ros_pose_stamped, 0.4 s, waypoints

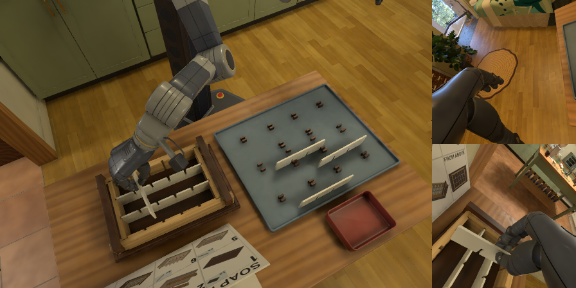R 281 -668 157, -5 -7 -100, -48 -87 8, 0, tips 14 39 124, 23 53 125, 6 54 125, -11 42 56, -22 42 51. L 493 112 266, 0 0 -100, -100 0 0, 96, tips 15 12 123, 21 -106 124, 4 -106 125, -13 -107 122, -28 -104 102. Base. Camera 603 -761 759, -32 40 -86, 83 55 -5
right_pose: {position: {x: 0.2812, y: -0.6684, z: 0.1572}, orientation: {x: 0.968, y: -0.248, z: -0.014, w: 0.038}}
right_gripper: {position: 0.0000}
right_thumb: {thumb_x: 0.0144, thumb_y: 0.0395, thumb_z: 0.1237}
right_index: {index_x: 0.0231, index_y: 0.0527, index_z: 0.1253}
right_middle: {middle_x: 0.0058, middle_y: 0.0536, middle_z: 0.1249}
right_ring: {ring_x: -0.0105, ring_y: 0.0422, ring_z: 0.0558}
right_little: {little_x: -0.0221, little_y: 0.0417, little_z: 0.0507}
left_pose: {position: {x: 0.4930, y: 0.1125, z: 0.2659}, orientation: {x: 0.707, y: -0.707, z: -0.001, w: 0.000}}
left_gripper: {position: 0.0960}
left_thumb: {thumb_x: 0.0150, thumb_y: 0.0120, thumb_z: 0.1231}
left_index: {index_x: 0.0211, index_y: -0.1057, index_z: 0.1242}
left_middle: {middle_x: 0.0040, middle_y: -0.1062, middle_z: 0.1253}
left_ring: {ring_x: -0.0126, ring_y: -0.1069, ring_z: 0.1215}
left_little: {little_x: -0.0282, little_y: -0.1044, little_z: 0.1022}
base: {forward: 0.0000, left: 0.0000, turn_left: 0.000}

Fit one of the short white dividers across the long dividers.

right_pose: {position: {x: 0.2700, y: -0.6947, z: 0.1332}, orientation: {x: 0.959, y: -0.280, z: -0.013, w: 0.041}}
right_thumb: {thumb_x: 0.0169, thumb_y: 0.0578, thumb_z: 0.1160}
right_index: {index_x: 0.0210, index_y: 0.0428, index_z: 0.1213}
right_middle: {middle_x: 0.0053, middle_y: 0.0450, middle_z: 0.1207}
right_ring: {ring_x: -0.0103, ring_y: 0.0420, ring_z: 0.0559}
right_little: {little_x: -0.0215, little_y: 0.0413, little_z: 0.0508}
left_pose: {position: {x: 0.4929, y: 0.1124, z: 0.2660}, orientation: {x: 0.707, y: -0.707, z: -0.001, w: 0.000}}
base: {forward: -0.0002, left: 0.0000, turn_left: 0.000}
